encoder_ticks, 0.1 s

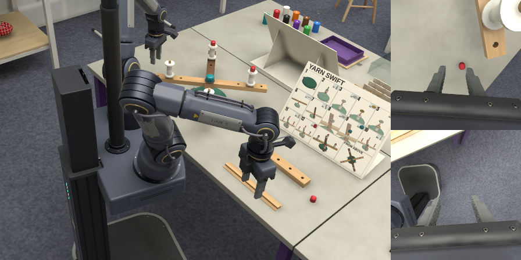R joints -3 -20 -38 106 -29 80 -31, 207 -476 313, 0 0 -100, 0 -100 0, 58. L joints 35 13 -9 113 -18 42 -84, 301 464 136, 0 0 -100, -79 -61 0, 38. Torso joints 595. Base. Camera -362 -1153 1260, 36 66 -66, 90 -43 7
2011,1819,1621,3250,1716,2956,1693,58,2450,2194,1945,3330,1840,2526,1093,38,595,0,0,2048

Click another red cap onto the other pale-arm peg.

2011,1819,1621,3250,1716,2956,1694,58,2513,2228,1926,3368,1851,2434,1025,38,595,0,0,2048
